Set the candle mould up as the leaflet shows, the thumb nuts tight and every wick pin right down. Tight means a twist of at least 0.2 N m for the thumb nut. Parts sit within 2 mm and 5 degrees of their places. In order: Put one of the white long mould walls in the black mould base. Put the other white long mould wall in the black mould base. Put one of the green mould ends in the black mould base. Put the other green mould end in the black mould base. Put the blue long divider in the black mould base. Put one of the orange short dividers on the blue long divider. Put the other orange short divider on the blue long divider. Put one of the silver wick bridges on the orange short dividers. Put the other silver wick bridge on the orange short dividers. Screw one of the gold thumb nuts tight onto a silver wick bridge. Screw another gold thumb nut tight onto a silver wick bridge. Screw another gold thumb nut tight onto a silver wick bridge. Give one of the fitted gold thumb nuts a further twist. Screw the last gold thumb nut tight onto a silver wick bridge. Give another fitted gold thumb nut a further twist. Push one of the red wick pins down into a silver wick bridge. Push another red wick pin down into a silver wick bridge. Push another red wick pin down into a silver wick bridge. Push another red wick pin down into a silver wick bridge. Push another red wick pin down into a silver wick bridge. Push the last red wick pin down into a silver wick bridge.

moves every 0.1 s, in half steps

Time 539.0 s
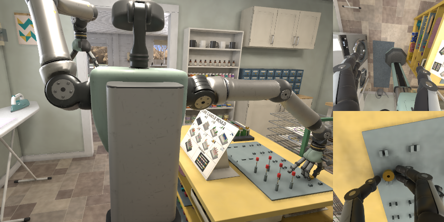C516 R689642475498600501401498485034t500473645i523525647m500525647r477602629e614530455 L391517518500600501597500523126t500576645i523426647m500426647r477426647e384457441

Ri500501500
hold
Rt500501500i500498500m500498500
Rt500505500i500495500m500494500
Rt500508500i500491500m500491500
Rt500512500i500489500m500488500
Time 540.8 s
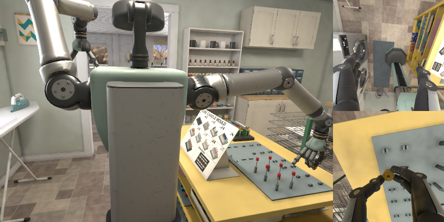C516 R689624475499600500401499485017t500482645i523514646m500517647r477588641e613515453 L391517518500600501597500523126t500576645i523426647m500426647r477426647e384457441

R496426495r500501499
R497442497500500500500
R495464498
R495482498
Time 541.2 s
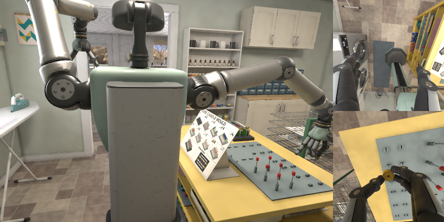C516 R689611474499600500401499485017t500482645i523514646m500517647r477585643e610507452 L391517518500600501597500523126t500576645i523426647m500426647r477426647e384457441

hold
hold
hold
hold
B503500500
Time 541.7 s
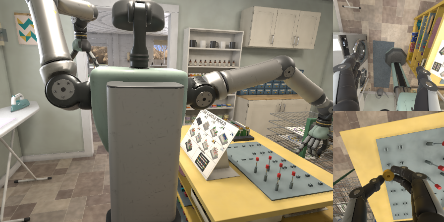C516 R689611474499600500401499485017t500482645i523514646m500517647r477584643e610507452 L391517518500600501597500523126t500576645i523426647m500426647r477426647e384457441

B507500500
B513500500
B518499500
B523499500
